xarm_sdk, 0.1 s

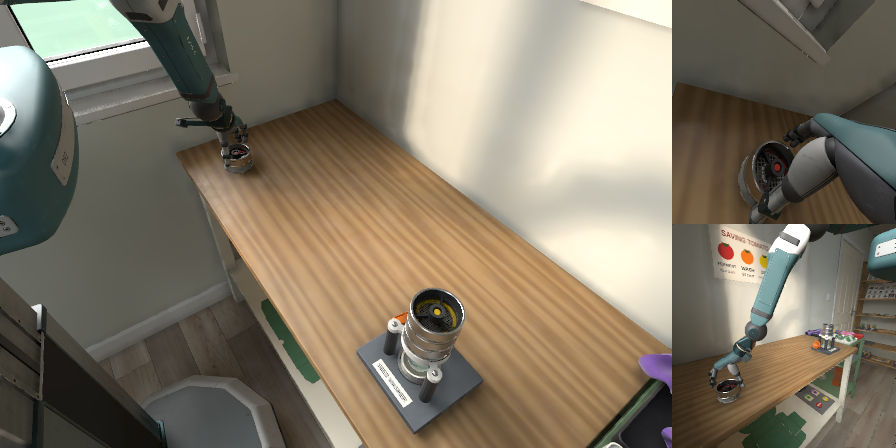R 404 518 56, 0 0 -100, 58 82 0, 96, tips 15 -10 124, 21 103 125, 4 104 125. Camera 259 -436 718, 30 62 -72, 90 -43 0
arm.set_servo_cartesian([404.2, 517.9, 55.7, 179.9, -0.2, 144.7])
arm.set_gripper_position(850)
arm.move_thumb(15.1, -9.8, 123.8)
arm.move_index(21.1, 103.0, 125.1)
arm.move_middle(4.1, 103.8, 125.2)

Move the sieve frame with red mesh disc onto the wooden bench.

arm.set_servo_cartesian([403.3, 518.1, 44.5, 179.9, -0.2, 144.7])
arm.move_thumb(15.1, -10.0, 123.8)
arm.move_index(21.1, 102.8, 125.2)
arm.move_middle(4.1, 103.6, 125.2)
